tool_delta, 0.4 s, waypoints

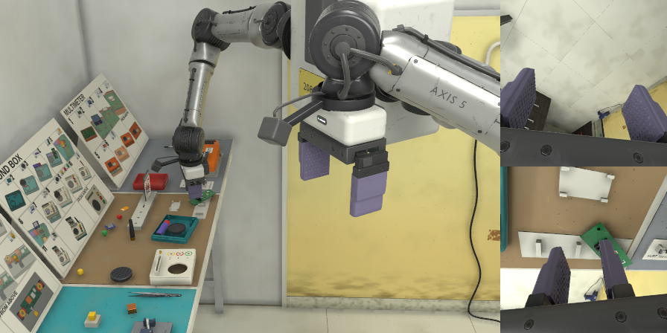R -184 790 1529, -1 99 14, -29 -14 95, 34. L 98 316 619, 0 100 0, -46 0 89, 94. Base. Camera 847, -1 42 91, 100 2 0

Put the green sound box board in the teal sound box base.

R475525509497498447500 L500500500 B500500500
